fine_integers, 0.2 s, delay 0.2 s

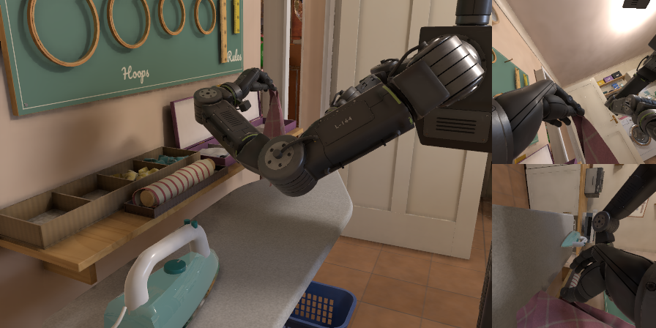R 400 15 1052, 69 29 -67, -34 94 6, 37, tips 12 15 104, 18 64 105, 3 64 105, -11 64 102, -23 66 92. L 495 17 1219, -36 -86 -37, -6 42 -91, 0, tips 10 -45 103, 21 -37 104, 4 -47 109, -11 -38 102, -23 -40 92. Base. Camera -9 1013 1366, 48 -82 -30, -86 -50 0
40029,1540,105200,-3691,22836,2472,3667,1244,1464,10447,1769,6399,10527,336,6383,10531,-1055,6427,10211,-2273,6626,9170,49478,1730,121865,-2033,-23437,15197,0,1023,-4544,10262,2074,-3723,10389,397,-4726,10942,-1064,-3817,10238,-2279,-3968,9200,0,0,0

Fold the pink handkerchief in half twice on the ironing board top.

40026,1537,105200,-3691,22837,2472,3637,1228,1421,10443,1773,6468,10525,333,6421,10535,-1058,6493,10206,-2279,6610,9172,49475,1726,121870,-2036,-23437,15195,0,1478,-6023,9591,1621,-2924,9965,418,-3260,10196,-1064,-3813,10239,-2284,-3963,9200,-10,-13,0
